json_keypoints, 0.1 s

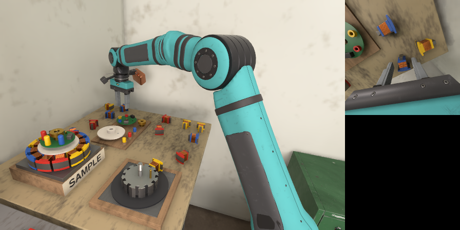R 900 -262 35, -1 0 -100, 100 -2 -1, 48. Base. Camera 215 364 408, 49 -77 -42, -83 -56 6
{"arm": {"points": [900.5, -262.2, 154.5, 865.6, -261.3, 34.7, 934.1, -262.4, 34.4]}, "base": [0.0, 0.0, 0.000]}

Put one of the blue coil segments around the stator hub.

{"arm": {"points": [901.3, -262.5, 148.6, 866.5, -261.6, 28.8, 934.9, -262.7, 28.4]}, "base": [0.1, -0.1, 0.000]}
